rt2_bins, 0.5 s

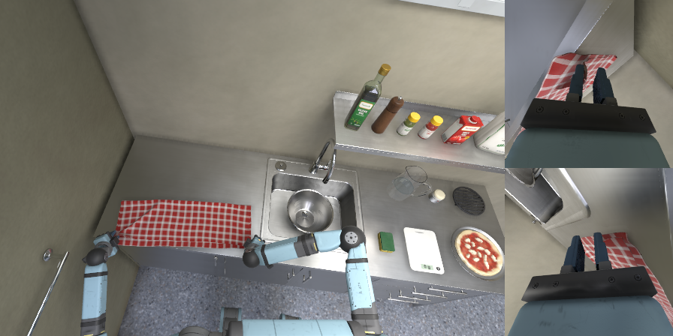R 502 110 964, 67 -11 -74, -64 43 -64, 19. L 432 762 955, 71 13 -69, 55 50 67, 19. Camera 91 201 2255, 53 -2 -85, 11 -99 9

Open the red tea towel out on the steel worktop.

0 121 125 158 168 146 94 204 120 128 165 85 149 166 204
